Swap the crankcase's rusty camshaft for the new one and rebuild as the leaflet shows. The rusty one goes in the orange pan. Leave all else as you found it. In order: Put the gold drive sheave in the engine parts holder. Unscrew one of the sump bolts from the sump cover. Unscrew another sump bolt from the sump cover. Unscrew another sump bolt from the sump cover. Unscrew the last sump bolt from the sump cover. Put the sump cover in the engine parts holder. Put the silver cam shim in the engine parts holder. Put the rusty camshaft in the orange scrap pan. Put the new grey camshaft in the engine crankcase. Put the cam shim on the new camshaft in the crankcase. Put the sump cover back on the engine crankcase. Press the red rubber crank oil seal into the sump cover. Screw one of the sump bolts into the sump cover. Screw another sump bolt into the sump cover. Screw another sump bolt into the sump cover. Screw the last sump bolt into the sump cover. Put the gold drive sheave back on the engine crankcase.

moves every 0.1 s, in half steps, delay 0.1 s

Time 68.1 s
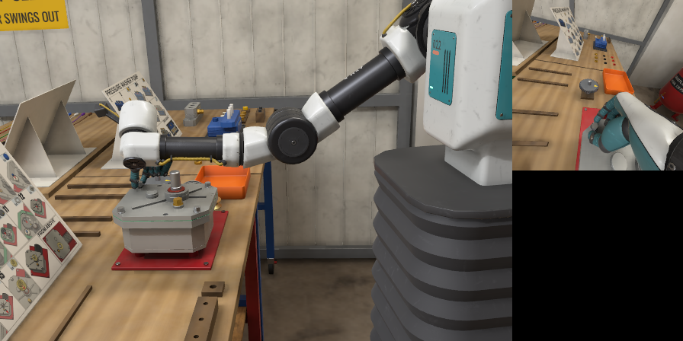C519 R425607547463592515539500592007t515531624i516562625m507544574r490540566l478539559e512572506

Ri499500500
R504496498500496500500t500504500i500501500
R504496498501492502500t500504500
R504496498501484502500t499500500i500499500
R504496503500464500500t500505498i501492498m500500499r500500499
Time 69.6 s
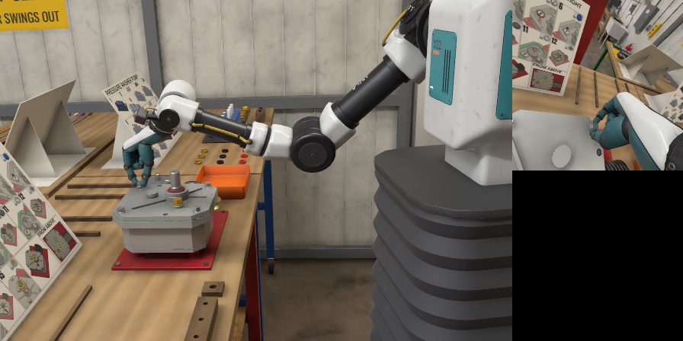C519 R424608547497600494408500539000t514537624i516559625m507544567r490540559l479540554e524583527

R504496489546388503500
R507496492541386512500t503516494m500501497r500501499
R508498494535384517500
R510498498526386518500t503517494r499501499l500501499
R509498500517390516500
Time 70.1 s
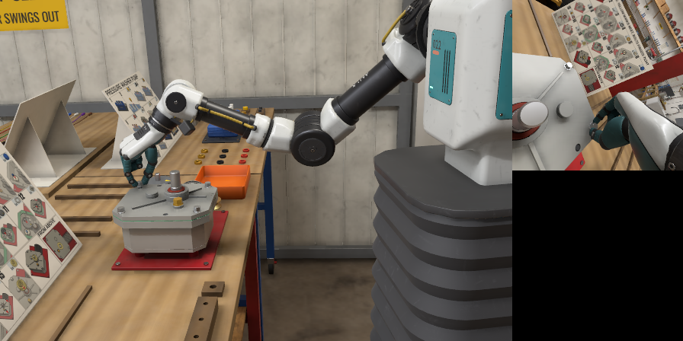C519 R424607547485596524415499448001t515536624i516559625m507545563r490542557l478541552e526582535

R507496501510402513500
R505496502504424509500
R504496498500452504500
R503496496498476501500
R503496496500492500500
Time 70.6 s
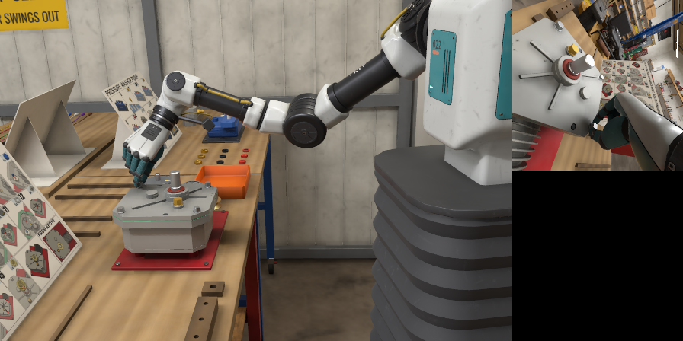C519 R425607547461591512470500404001t516536624i516559625m507545563r489542556l478542551e523574543

hold
Rt502517494i502486495r500501500
Rt501514495i501488496
Rt501506498i501495498
R503496496500500500500t500499500i500501500r500499500
R503496496500506500500t500498500i500503500
R503496496500518500500t500496500i500505500
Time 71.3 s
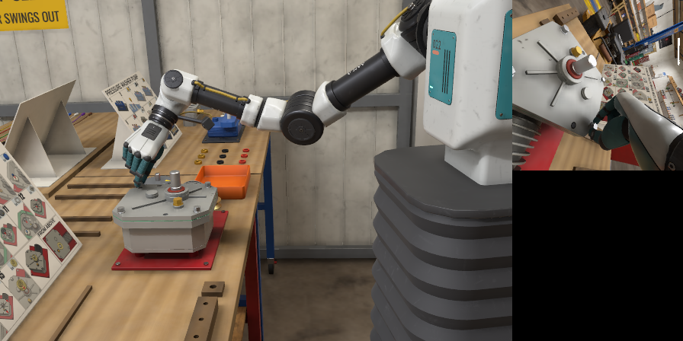C519 R425607547461591510474500403003t516534624i516559625m507545563r490543556l478542551e522573543

R502496495498542496500
R499496494497570493500i500501500
R497496495492592488500t500498500i500501500m500499504r500499503l500499503
R496496495486606485500t499498500i499501500m500498507r500499504
R495494498477612484500m500498507r500498504l501498506
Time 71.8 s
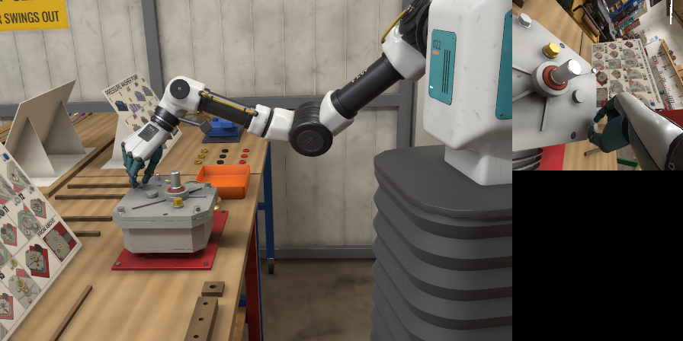C519 R424607547475594523431499428009t516530624i516564625m507544565r490541558l478541553e526581537

R496494500471614485500m500500504r500499506l501499503
R497494504464614489500t500499500i500501500m499501504l500500503
R498494505458614496500l500500502
R503494505456612505500r500500502
R505496506458610513500m500500502l501500501
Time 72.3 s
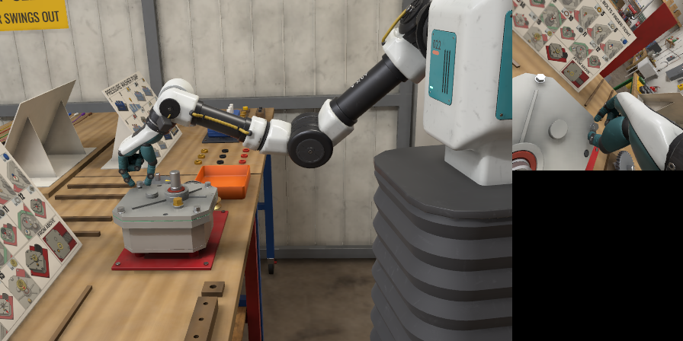C519 R424607547500600506400500506011t515529624i516566625m506544572r490540564l478540558e523582529

R508498503463610520500l501500501
R510498502467610524500
R510498498475612527500l500499501
R508498494483614526500
R506500490492614521500
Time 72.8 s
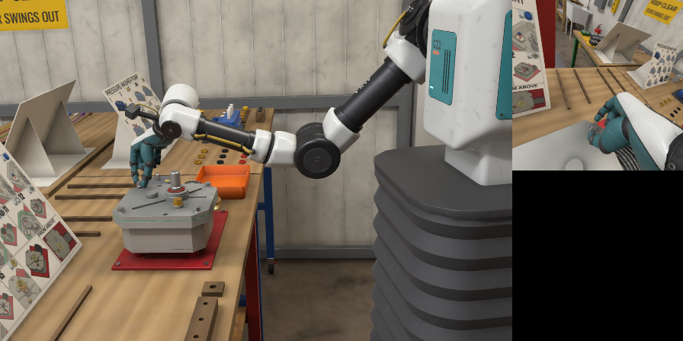C519 R425607548473595485453500588011t515528624i516566625m506544574r490540566l479539559e525586519

R504498489497614517500
R502496490501602511500
R500494491502584504500
R502494495502554499500
R504494498501526497500
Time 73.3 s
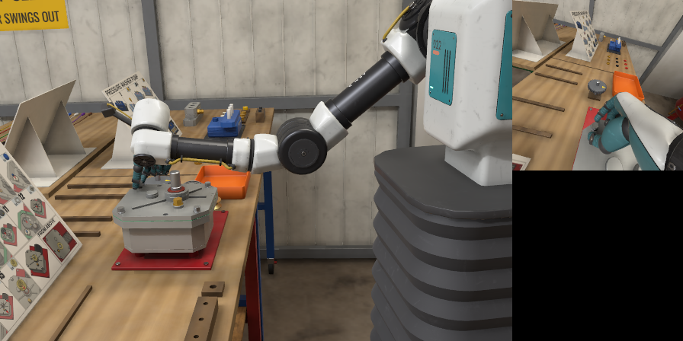C519 R424608547461591511529501596011t515528624i516566625m506544574r490540566l478539560e515576508

hold
hold
R503496496
hold
hold
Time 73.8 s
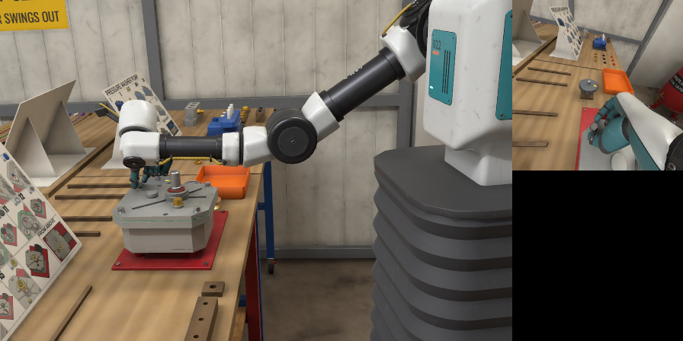C519 R425607547464592516540500592011t515528624i516566625m506544574r490540566l478539560e512572507

R501496497
R501498497
hold
R501496497
hold
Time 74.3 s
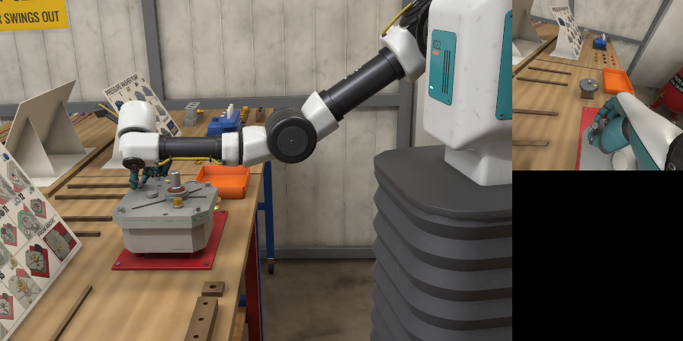C519 R424608547464592515540500592011t515528624i516566625m506544574r490540566l478539560e511572506

hold
R504496498501498502500t500504500i500497500
hold
R504496500501496502500t500504500i500497500
R504494500500496500500t500504500i500497500
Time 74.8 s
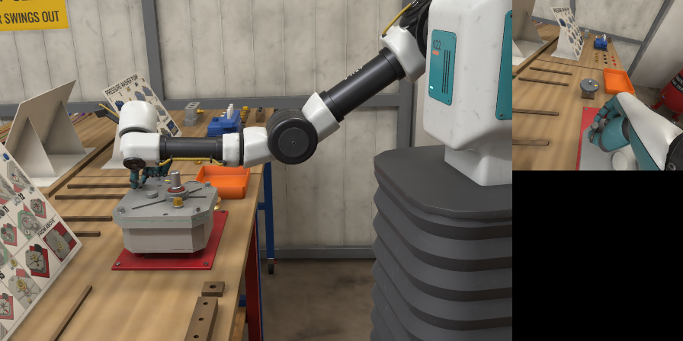C519 R424608547463592515539500592007t515532624i516564625m506544574r490540566l478539560e512572506

R504496498500496500500t500504500i500497500
R504496498500496500500t500504500i500496500
R504496498500494500500t500504500i500501500
R504496498500488500500t499500500i499500500
R503496501500468500500t500506498i501493498m500500499l501500499
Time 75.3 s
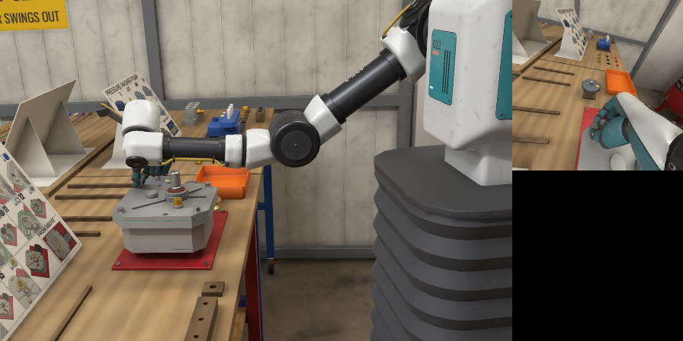C519 R425607547462592513534500594002t515536625i516562625m506544574r490540566l478539560e513574507

R504498503500442500500t501511496i502486496m500500497r500500497l501500497
R503496505500418496500t502516494i503483494
R501496506502400490500m500500497r500500497l501500497
R498494505505392482500m500500497r500500497l501501497
R495494503511390477500m500500497
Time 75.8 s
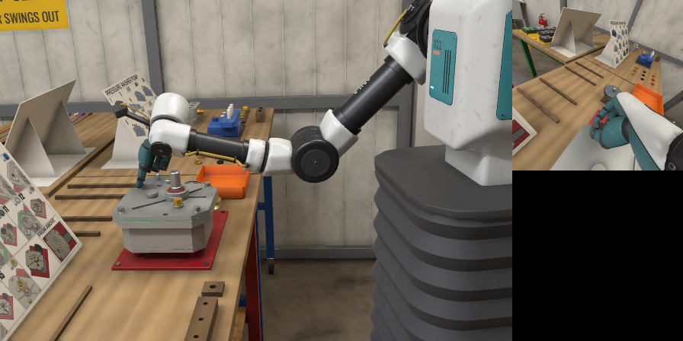C519 R425608547466593491475500597000t516537624i516560625m506544570r490540562l479539556e523585514

R493494499518390474500m500500497r500500497l500500498
R494494496527390474500t501516494m500500497r500501497l500500498
R495494494535388477500
R497496493540388481500m500500497r500501498l500501498
R500496491544388490500
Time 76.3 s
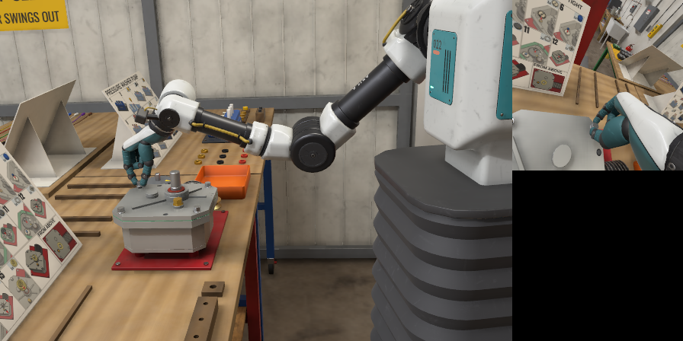C519 R424607547499600497404500529000t514537624i516560625m506544566r490540558l479540552e523582528

R502496490544392499500
R505498491541396507500t503516494m500501498r500501499l500501499
R506498493536406510500
R506498495525426510500
R505496496515448508500i502486495r499501499l500501500
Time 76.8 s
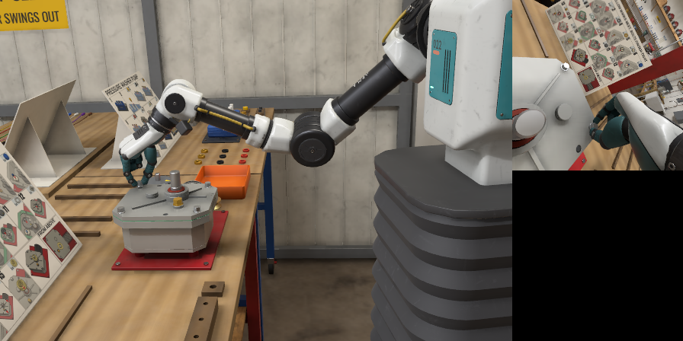C519 R424607547486596524413500451001t515536624i516559625m506545563r490541557l478541551e526582534

R503496496506472504500
hold
R501496497500498500500
hold
hold
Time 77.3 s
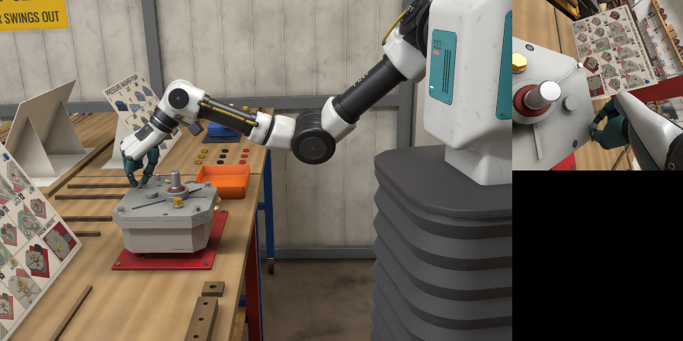C519 R424607547481595525420500440001t515536624i516559625m506545563r490542556l478542551e526582536

R501496497500498500500t502509497i501493498
R501496497501496502500t500499500i500499500
R501496497501494502500t500498500i500502500
R504494498501494502500t500497500i500504500
R504484498500498500500t500497500i500505500
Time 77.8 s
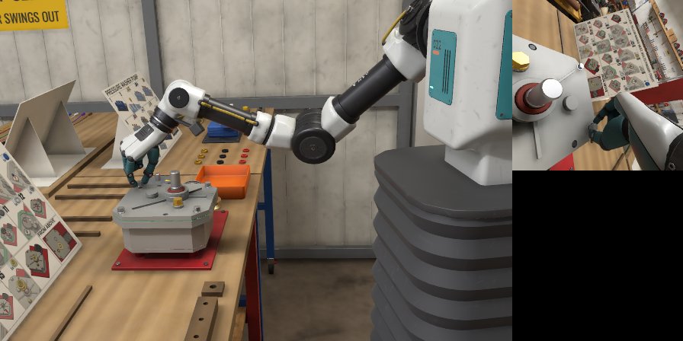C519 R424607547479595525423499437005t515532624i516561625m506545563r490542556l478542551e526581536

R504470500500506500500i499502500
R514456498496524497500t500497500m500500502r500499501l500499501
R528452498492544493500i499501500m500501504r501497503l500500503
R544464495484564490500m500500505r500499506l500499504
R556482496478576491500i500501500m500498508r500500505l501498506
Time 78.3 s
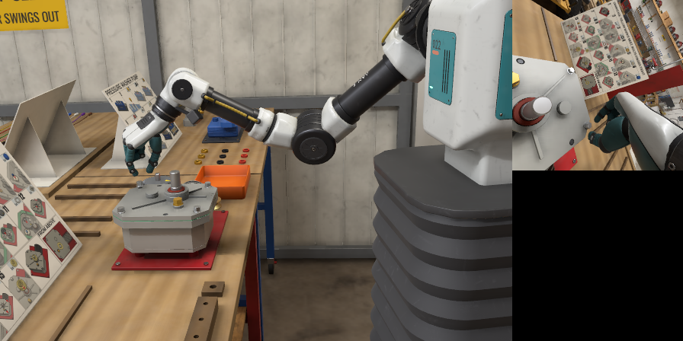C519 R429599547489597523409500458011t515529624i515564625m507545566r490540559l478542554e527583535

R563496497472582493500m500498506r500499503
R564496500470584497500m500501503r500500502l500500502
R566496500467586500500m500500502r500500502l500500502
R568496499467586505500r500500502
R568498499467584509500m500500502r500500502
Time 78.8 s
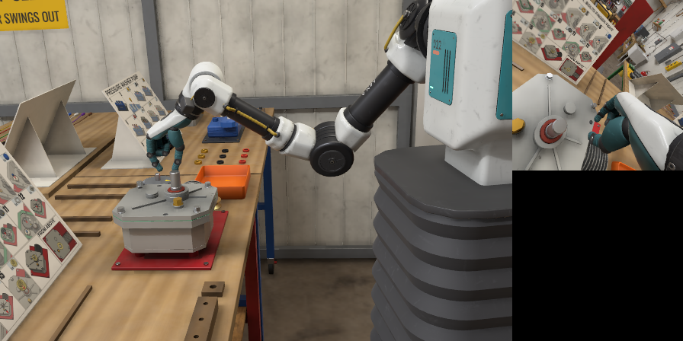C519 R445599546499600500404499528010t515529624i515565625m507543573r490540564l478540559e538591536

R569498496468584513500m500500501r500500502l501499501
R571498495473584517500
R571498495476582520500
R564502494483574519500
R552506493487562515500
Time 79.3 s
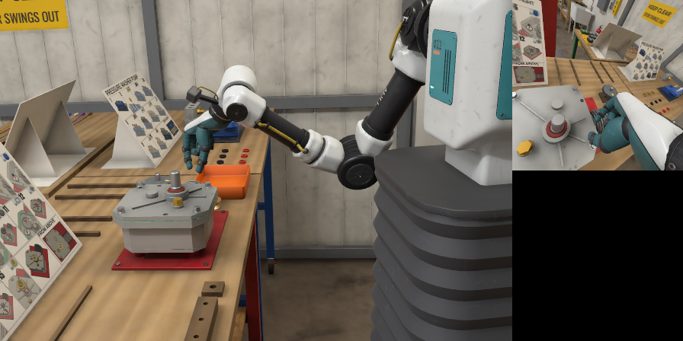C519 R460599545478596485443500582010t515529624i515565625m507543574r490540566l479539560e552598533

R537512494494544510500
R520516495498526505500
R507512497499512503500
R504506498
hold
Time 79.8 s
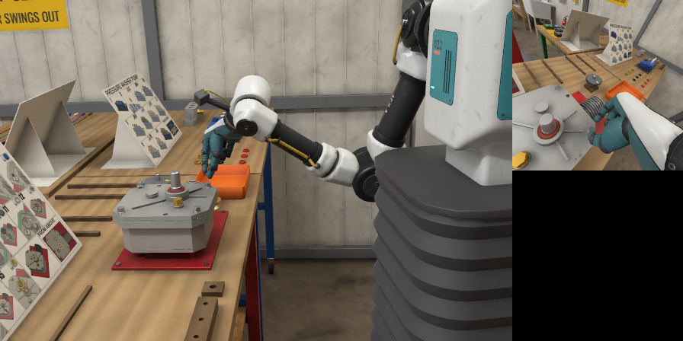C519 R465602544469594488463500593010t515529624i515565625m507543574r490540566l479539560e556602526

hold
hold
R500496496
hold
hold
hold
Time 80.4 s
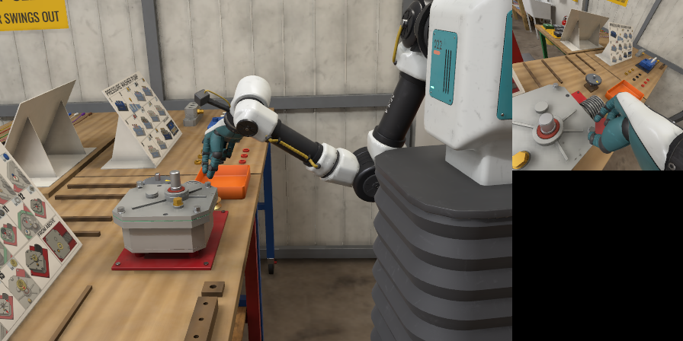C519 R465602544470594488463500593010t515529624i515565625m507543574r490540566l479539560e556602526

hold
R499510498
R499522498
R501530497
R501526497
R502516499
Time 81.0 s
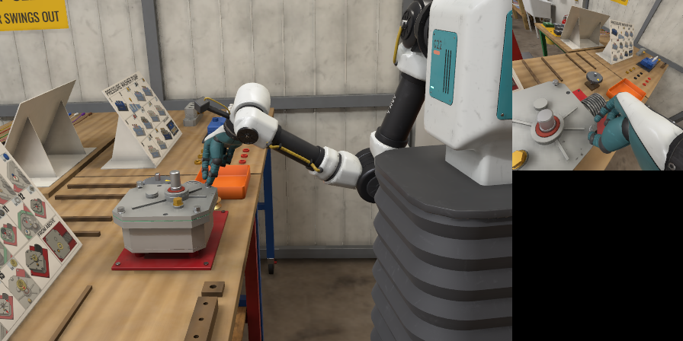C519 R465607544470594488463500593010t515529624i515565625m507543574r490540566l479539560e559602526

hold
hold
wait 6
R499496498501500497500t500505500i500497500
R499496498501498497500
R499496498501496497500t500505500i500497500
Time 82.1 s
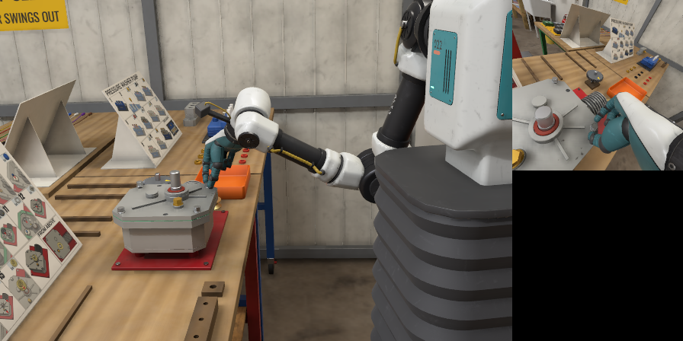C519 R465608545470595488463500593009t515530624i515564625m507543574r490540566l479539560e559603526

Rt500505500i500496500
R501498497500496500500t500504500
R501496497500496500500t500499500i500496501
R502498499502492499500t501504499i501498500
R499498498503486496500t501511497i501491497m500500498r500501498l500500498
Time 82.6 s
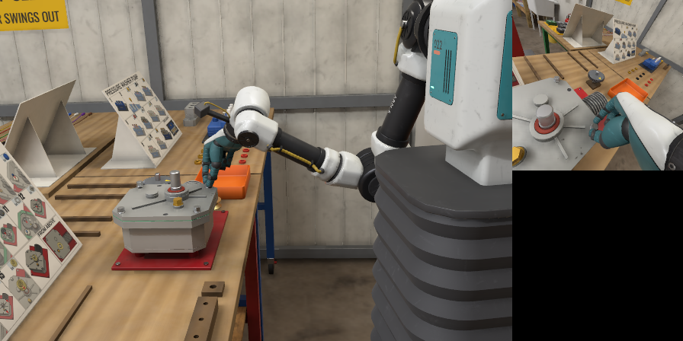C519 R465608545472595487459500591003t515534625i515560626m507543574r490540566l479539560e559602527

R499498498506464490500t502517494i503486494m500500497r500500497
R495496498512438483500t502518493i503484493m500500497r500500497l501500497
R495496498522410476500t501518494i503483494m500500497r500500497
R493494494532392474500i502484494m500500497r500500497l501501497
R494494492541384478500m500500497r500500497
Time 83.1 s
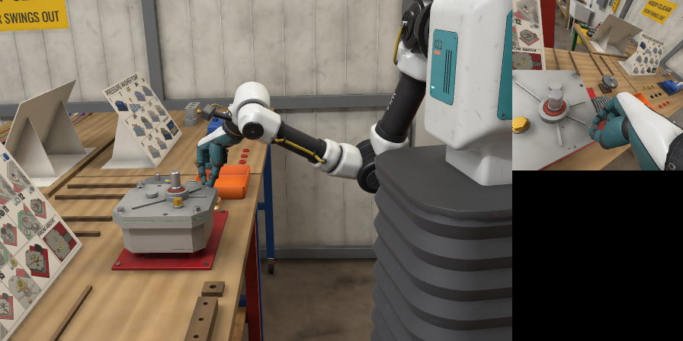C519 R465608545487598487428500569000t515536624i516559625m507544570r490540563l479539557e560599537

R498496490546382485500m500500497r500500497l500500498
R502498490547380496500m500500497r500501497l500500498
R505498491546380503500
R506498493539380512500t501518493m500500497r500501498l500501498
R507498497530380517500
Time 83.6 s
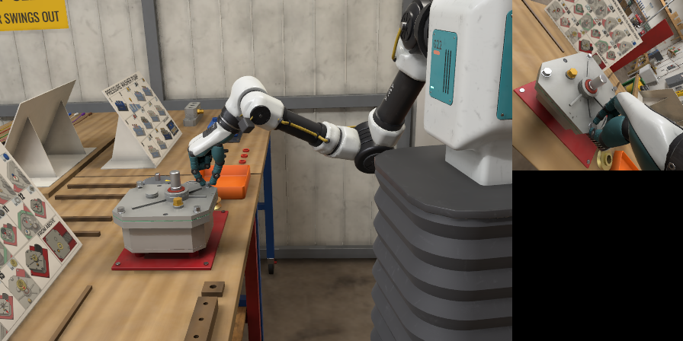C519 R465608544496598520402500478000t515536625i516559625m507544566r490541558l479540553e562593552

R506498499518390516500
R505498502510400513500m500501499r499501499l500501499
R504498503504410509500
R502498504502414504500
R500498504498416501500t501517494r500502499
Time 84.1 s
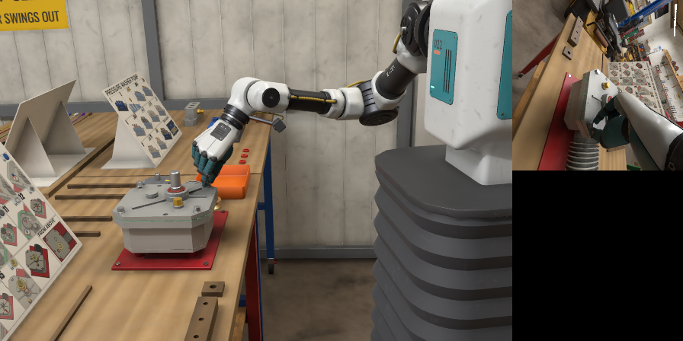C519 R465608545465592518457501410000t515537624i516559625m507545563r490542557l478541552e567571576

R498496501496430497500
R498496501498448496500
R499496498498470496500
hold
hold
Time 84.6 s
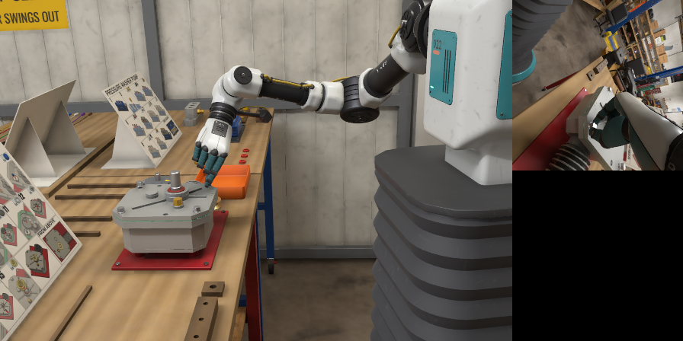C519 R465608545462592497507500400000t516537624i516559625m507545563r490543556l478541551e557570574

hold
Rt500509497i502491497
Rt500501500i500500501
R501498497501508502500t500498500i500502500
R501498497501520502500t500496500i499504500
R501500497502548504500t499493499i499507499m500500502r500499502l500499502
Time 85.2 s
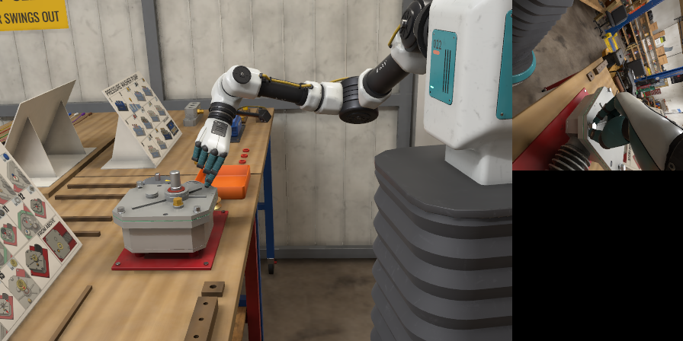C519 R465608545462592498505500400003t516534625i516561626m507545563r490543556l478541551e557571574

R501498493502572504500m500500504r500496503l500499504
R502496490501586502500i500502500m500499504r500499505l500499503
R499494489497588499500t500499500m499499507r500499503l501499505
R495496489495592494500m499500504r500500502
R492498493490602487500m499501504r500501504l501499504
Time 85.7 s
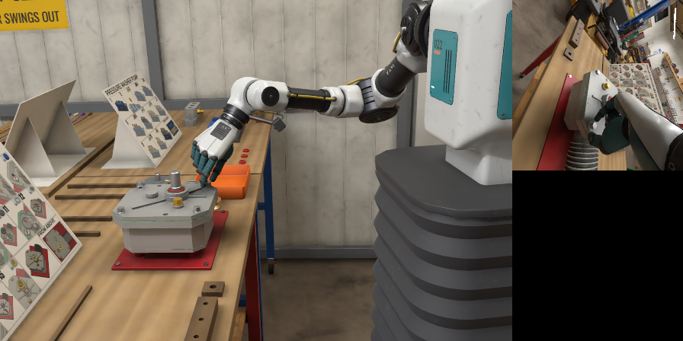C519 R465608545468593520446500416012t515528624i515566625m506544570r490541561l478540557e567571576

R491498495482610484500m500500502r500501504l500500502
R491496500473614486500m500500502r500500502
R492496502466614489500i499502500m500500502r500499501
R495496504459616493500m500500502r500499501
R501498506456614501500
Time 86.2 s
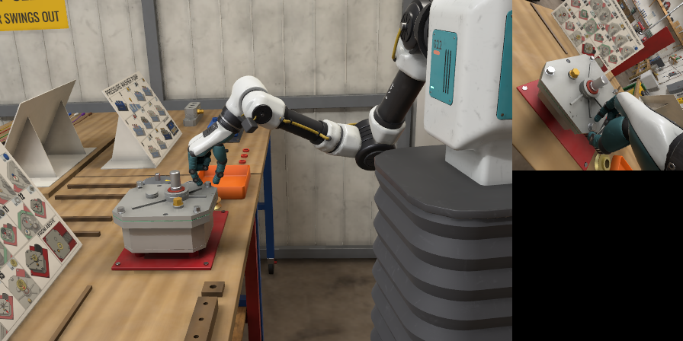C519 R464608544499599510400499501012t515528624i515566625m506544574r490540565l478539559e560594549

R505498506456614510500r500500501
R507498506460614519500i500499500
R508500503466614525500
R508500498474614528500
R508502494482614528500
